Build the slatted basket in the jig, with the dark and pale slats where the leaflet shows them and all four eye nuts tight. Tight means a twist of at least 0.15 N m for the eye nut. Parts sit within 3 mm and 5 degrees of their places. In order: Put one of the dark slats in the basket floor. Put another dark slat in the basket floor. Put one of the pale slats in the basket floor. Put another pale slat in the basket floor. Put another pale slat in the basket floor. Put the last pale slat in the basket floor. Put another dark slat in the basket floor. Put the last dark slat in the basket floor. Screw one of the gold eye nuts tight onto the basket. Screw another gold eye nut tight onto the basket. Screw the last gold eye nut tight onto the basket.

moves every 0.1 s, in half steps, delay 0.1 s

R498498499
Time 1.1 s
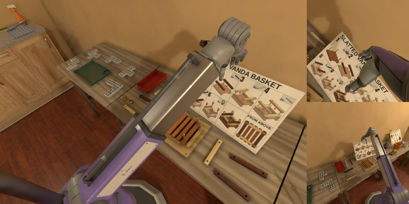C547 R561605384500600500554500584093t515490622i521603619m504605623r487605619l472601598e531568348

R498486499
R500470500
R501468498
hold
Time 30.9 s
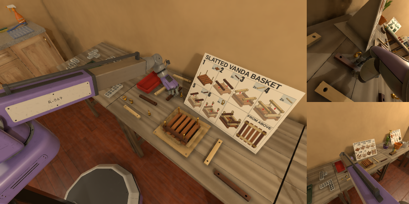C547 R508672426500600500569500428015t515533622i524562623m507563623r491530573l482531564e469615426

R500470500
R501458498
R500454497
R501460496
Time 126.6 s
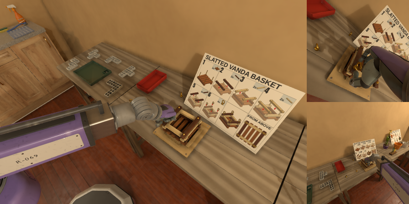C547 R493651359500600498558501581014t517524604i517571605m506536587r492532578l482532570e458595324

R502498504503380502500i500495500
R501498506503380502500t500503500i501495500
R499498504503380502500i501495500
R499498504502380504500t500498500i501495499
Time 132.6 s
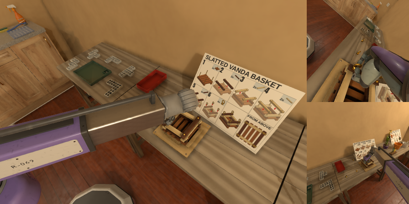C547 R494651360500600500439500579000t517536604i519558604m506536587r491531578l482532570e493596333

R499498494501618498500t500499500i500499500r500500499
R499498494501622498500t501503498i500497498
R497498493501622498500t501507497i501495497m500498496r500499496l501499497
R496500495500622497500i501494496l501499496
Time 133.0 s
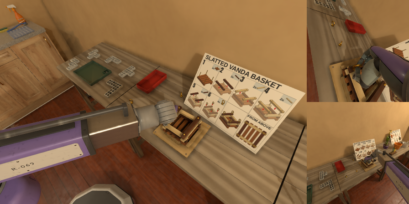C547 R494651359498600499531501595000t517539602i519556603m506536585r491531577l482532569e467595322

R496498495500614497500t501503499i501495498m500498496r500499496l502499496
R495498496501602496500t501500501i500497499m500498496r500499496l502500496
R494498498501598496500t501499501i500499500m500498496r500499496l501499496
R496500499500596497500i500501500m500499496r500499496l500500497
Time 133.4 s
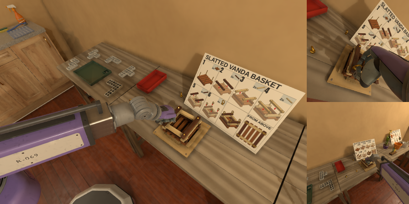C547 R494651358499600500585501553000t517541602i520554602m507534581r492530573l483531564e453595327

R497500500498596499500t501499501i500503501r500500497l500501500
R496500502498602499500m500501500r500500499l500501502
R496500502497612498500t501499502m500501502r500501501l500501504
R497500500497620498500i499502502m500501504r500501502l500500504
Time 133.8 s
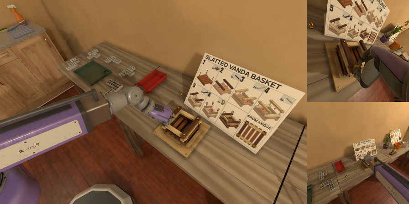C547 R492651358499600501596501472000t517541602i520555602m507534579r492530572l483531563e446595346

R499500502497620500500t501498502m500501504r500500502l500500504
R498500503497614500500m500501503r500500502
R499500504497600500500i499502501m500501502l500501502
R500500503497540500500t501496502i499504501m500501502r500500501l500501502
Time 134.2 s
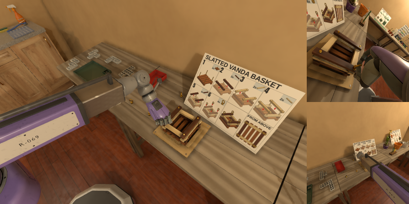C547 R492651359500600501546501411000t516540603i519555602m507535583r492530575l482531567e458596364

R501502498499466502500t500491503i498510502m500501503r500501502l500501502
R501502496499414502500t501486502i498514502l500501502
R501500498500392500500t500486502i498513501m499501502r499501502l500501502
R501498498501382498500t500491501i499508501l500500502
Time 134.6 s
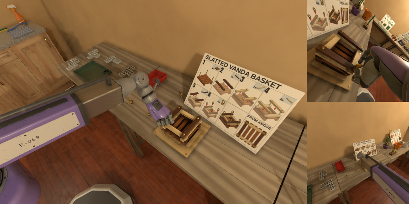C547 R492651359499600500575501434006t517530605i518567605m507536585r492531577l482532569e453596360

R501498498501380498500t500495500
R504498498501386498500m500500501
R504498498501396498500l500500501
R504498498504402498500
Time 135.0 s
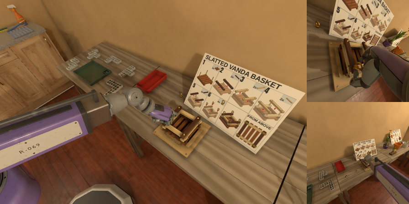C547 R493651359499600498598501522016t517523605i517572605m506536587r491532578l482532570e447595336

R503498500504406498500
R504498501503406500500t500501500i500499500
R503498502502396501500t501504500i501496500
R503498502503388502500t501505500i501495500
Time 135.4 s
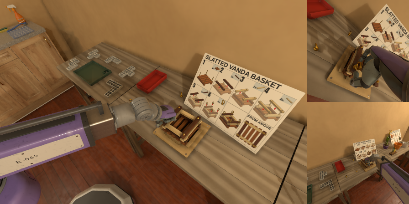C547 R494651359500600498560502580014t517524605i517571605m506536587r491532579l482532570e458595325

R500498503504380501500i500495499
R499496504504380501500t500503499i500495499
R499496504503378502500i500495499
R500498503500380503500t500502500i501495500
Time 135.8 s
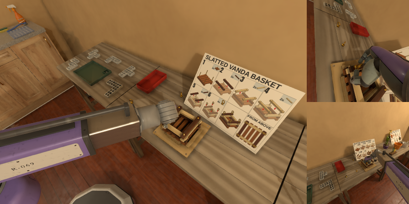C547 R494651360501600500487500599007t517528604i518566605m506536587r491532579l482532570e474596323

R499500502500388503500t500503500i501496500
R499498502500400503500t500503500i500495499
R499498502499432504500t500503500i500496499
Rt500503500
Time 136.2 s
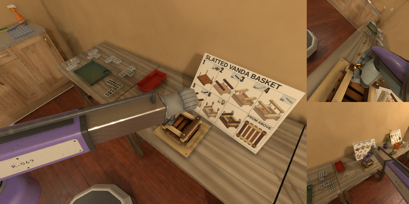C547 R494651360501600501422500563001t517532604i519560604m506536586r491532579l482532570e493596334

R498498499499494502500t500504500
Rt500504500
Rt500504500
R500498500500526500500t501501498i501497498m500500499r500499499l501500500
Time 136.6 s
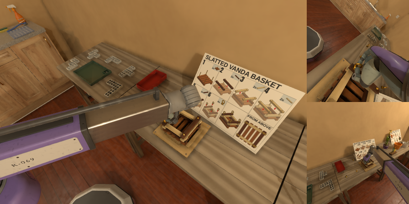C547 R494651360500600500418500558000t517536604i519558604m506536586r491532579l482532570e496597337

R501498498500564500500t501505496i501493496m500499497r501499496l501500497
R501498496500592500500t501508494i502490494m500498496l502499496
R499496494500610500500t500498501i500502501m500500499r500500499l501500500
R499498494501618498500t500498503i499504503m500501503r500500502l500501502
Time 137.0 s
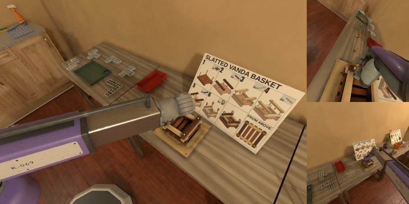C547 R494651360499600499466500594000t518541601i520553601m506534583r492531576l483531567e484596326

R498498496501620498500i499505503m500501503l500501502
R498500496501622498500i499505503m500501502l500501502
R495502496500620497500t501498503m500501501l500500502
R495500496500614497500
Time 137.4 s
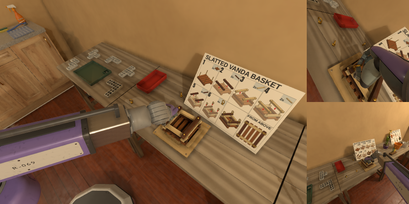C547 R494651359498600499551501586000t516540602i519558604m506536587r492531578l482532570e461595323

R496500499501602496500
R496500499500596497500t502496503
R494500501500596497500t502496503
R496500499500596497500t503496503i500499500
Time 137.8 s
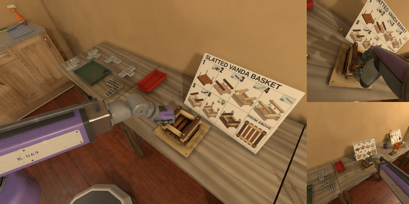C547 R493651358498600500592501538000t516539603i519559604m506536587r492531578l482532570e450595330

R496502499498604499500
R497502500496612499500
R498500503497620498500t502497504
R498500506497620498500
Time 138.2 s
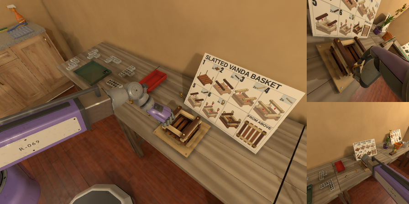C547 R493651358499600501592501462000t517538604i519559604m506536587r492531578l482532570e447595346

R498500506497612500500i500499499
R499502504496598502500t503496502i500500499
R500502503497540500500t503492503i499504500
R502502501497466500500t503487502i498508501
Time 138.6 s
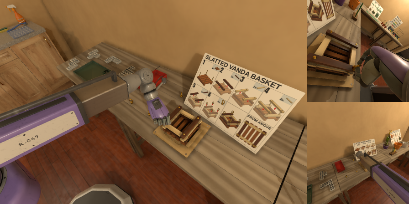C547 R492650359500600501544500410000t517537604i519559604m506536587r492531578l482532570e458596365

R501502498499414502500t502483502i498510501
R503500500499390502500t501485500i499510501
R502498497500382500500t498495498
R502498497503380500500t498501498
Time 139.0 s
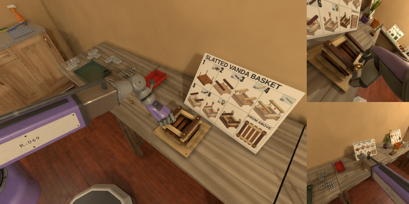C547 R493651359499600499592501462018t519520605i517571605m506536587r492531578l482532570e448595350

R501498498504386498500
R501498498502396497500
R502498497502402497500
R504498498503404500500
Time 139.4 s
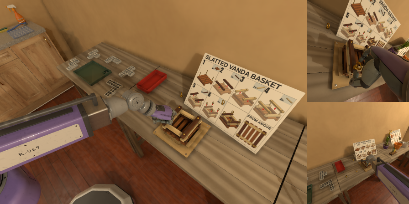C547 R493651358499600499595501530016t517523604i517572605m506536587r492531578l482532570e447595336

R503498500503404500500i500499500
R503498502503398500500t500504500i500496500
R503498502503386500500t500505500i500495500
R502498504503382502500i500495500
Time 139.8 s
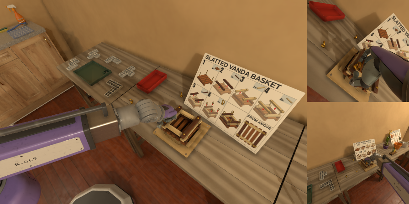C547 R494651359501600498541501591012t517526604i517569605m506536587r492531578l482532570e463595323

R502498504503378502500t500503500i501495499
R500498503503380502500t500502500i501495499
R498496503503380502500t500502500i501495499
R498498503500386503500t500503500i500495499
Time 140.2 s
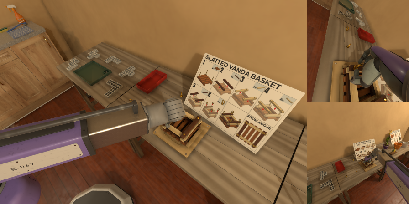C547 R494651360501600500457500590006t517529604i518563605m506536587r492531578l482532570e485596327

R499498502499398502500t500503500i500495499
R499498502500432503500t500504500
R499498502500470503500t500504500
Rt500504500i500499500
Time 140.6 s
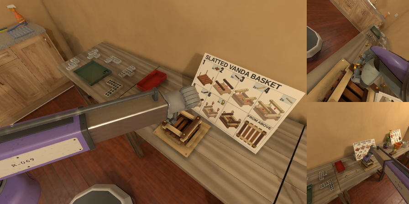C547 R493651360500600501418500558000t517534604i519558604m506536587r492531578l482532570e495597337

Rt500504500
hold
R500498497500526500500t500499500
R501498496500564500500t500501500
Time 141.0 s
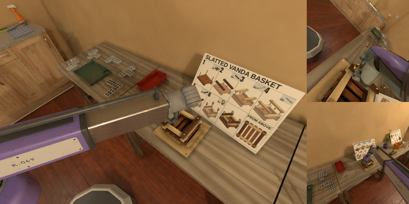C547 R494651360500600500423500563000t517537604i519558604m506536587r492531578l482532570e495596335

R501498496500592500500t501503498i501496498m500499499r500500498l500500499
R500500497500610500500t500500499i500499500m500500499r500500499
R500500497500620500500t500499500i500501500m500500501l500500501
R499498494501622498500t500501500m500501501
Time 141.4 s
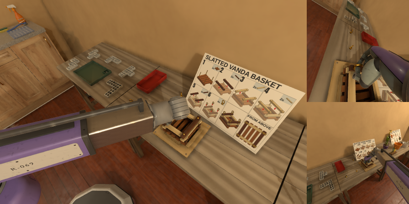C547 R494651359499600499487501599000t517536604i519557604m506536586r492531578l482532570e479596324

R499498494500620497500t501502500
R498496496500620497500i500499500
R497496498501612496500t501503498i501496498m500499498r500500498l501500498
R497496498501604496500t501506496i501494497m500498496r500499496l502499496
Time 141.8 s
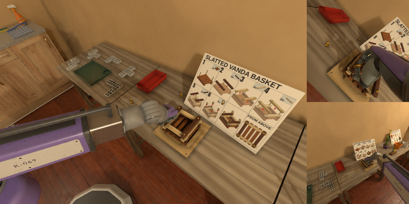C547 R494651359498600499560502580000t517537605i519558604m506537587r492531578l482532571e462595323

R497498498500598497500m500498496
R497498500500596497500t501505497m500498496r500499496l502499496
R497498500500596497500i500498500m500498496r500499496l502499496
R499498502498602499500t501502500i500500501m500498496r500499496
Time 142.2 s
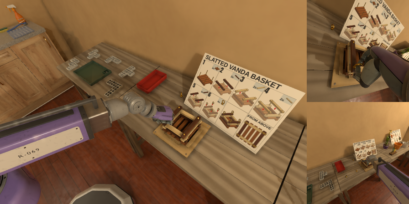C547 R493651358499600500598501521000t517539603i520553601m506534582r492530574l483530565e448595333

R499498502498612499500i500501501m500499496r500499496l500500498
R500498500497620498500t501501500l500501500
R498498499496622499500i500502501m500501500r499501499l500501502
R499498502497612500500i499502501m500501503r499501501l500501503
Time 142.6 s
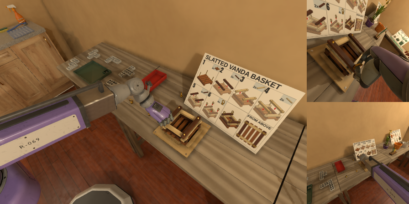C547 R492651358500600501575501434000t517538604i520553602m506533578r492529571l483530563e451596357

R499498502497600500500t500501499m500501504r500501502l500501504
R498498499497540500500t500499500i499504502m500501503r500500502l500501502
R501498498499466502500t500493501i498510503m500501503r500501503l500501502
R501498496499414502500t500487500i497516503m500501503r500501503l500501504
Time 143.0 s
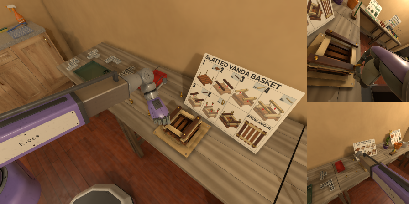C547 R492651359500600500547500412000t517538604i519556603m507534582r492530574l482531565e458596365

R501500496500390500500i498514502m500501503r500501503l500501502
R501498498501382498500t500492500m500501503l500501502
R501498498501380498500t500496500m500502503r500500501l500501502
R503498500501386498500l500500503
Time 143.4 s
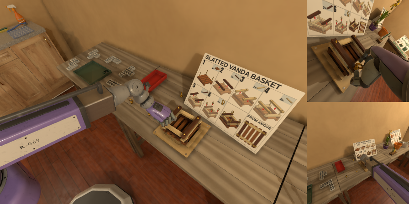C547 R493651359499600499598501482014t517524605i517572606m507536585r492531577l482532569e446595345

R503498500503394500500m499501502l500500502
R506498499503402500500
R506498499504404498500
R504496498504406498500i500499500
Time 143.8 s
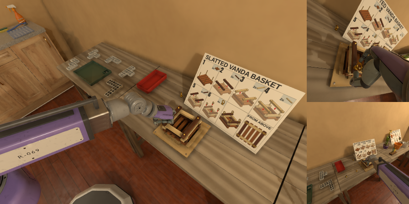C547 R493651359499600499589502545016t517523604i517572606m506536587r492531578l482532570e449595332

R503496500503400500500t501504500i501496500
R503498502502390501500t501505499i501495499
R504498505503382500500i501495499
R502498504504378501500t500503500i500495499
